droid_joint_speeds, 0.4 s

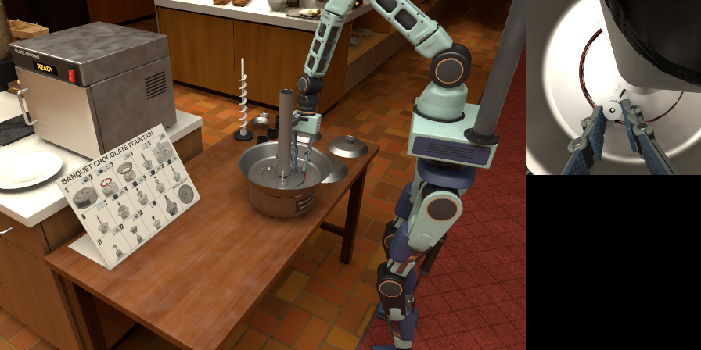R joints 5 48 5 118 34 17 -123, 439 55 137, 1 22 -97, 100 -4 0, 24. Torso joints 450. Base. Camera 151 1313 923, 27 -80 -54, -95 -33 1

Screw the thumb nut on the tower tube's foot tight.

[0.14, -0.04, 0.20, 0.22, 0.51, -0.43, 0.49, 0.87, 0.000, 0.000, 0.000, 0.000]
